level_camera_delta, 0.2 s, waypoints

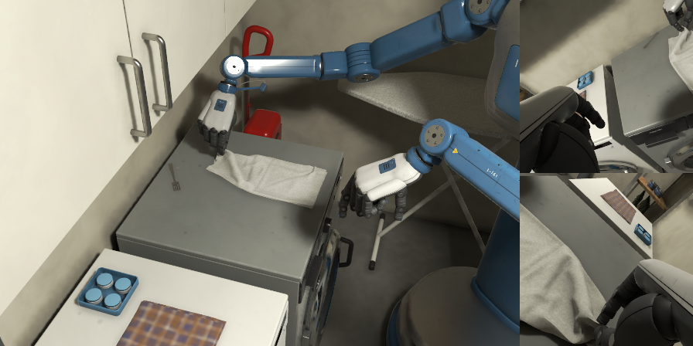R -130 1145 1504, -9 100 3, -30 0 -95, 0, tips 22 55 175, 26 75 177, 9 64 89, -14 61 80, -31 59 73. L 273 960 1001, -1 100 0, 100 1 -5, 79, tips 21 2 177, 21 -135 178, 8 -62 105, -14 -57 94, -30 -56 85. Camera 2044, 0 64 77, 100 0 0

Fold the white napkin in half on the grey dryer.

R500500501500500500500t502523491i502478490m500499501r500500500l501500501 L500500500500500500500i500500500m500500500r500499499l500500499
